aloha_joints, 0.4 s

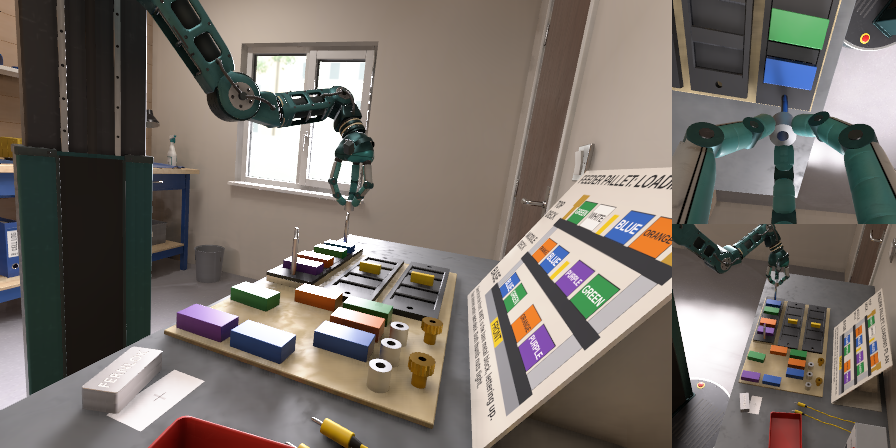R joints -81 33 73 -39 -94 -110, 226 473 149, 0 -1 -100, -100 -6 0, 18, tips 0 -18 152, 14 8 152, -16 9 152. Torso joints 827. Base. Camera 799 -158 235, -69 71 -17, 70 71 10
[-1.412, 0.568, 1.277, -0.685, -1.647, -1.915, 0.12, 0.000, -0.018, 0.152, 0.014, 0.008, 0.152, -0.016, 0.009, 0.152, 0.827, 0.000, 0.000, 0.000]

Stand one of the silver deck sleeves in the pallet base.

[-1.425, 0.584, 1.250, -0.680, -1.636, -1.899, 0.02, 0.000, -0.011, 0.150, 0.007, 0.003, 0.149, -0.010, 0.004, 0.149, 0.827, 0.000, 0.000, 0.000]
